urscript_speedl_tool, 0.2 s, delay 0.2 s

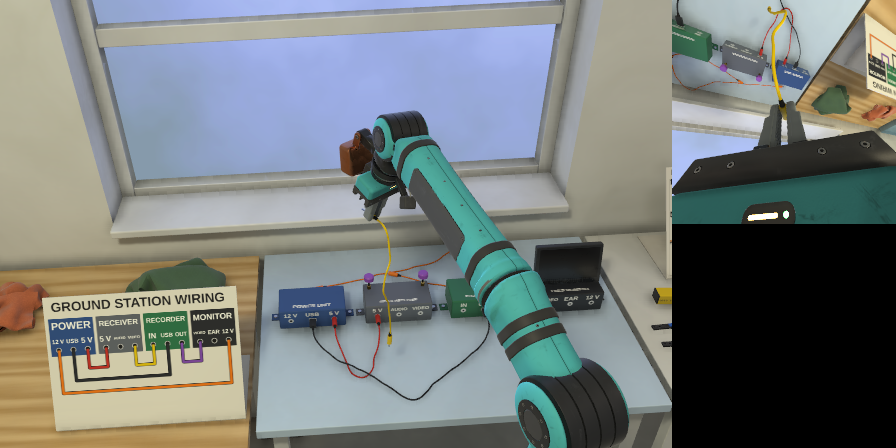R 47 815 1144, -21 94 27, -79 0 -62, 9. Camera 1253, -2 59 81, 100 3 0

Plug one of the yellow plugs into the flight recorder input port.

speedl(in_tool([0.180, -0.113, 0.111, 0.10, 0.02, 0.29]), a=5)
rq_move(255)
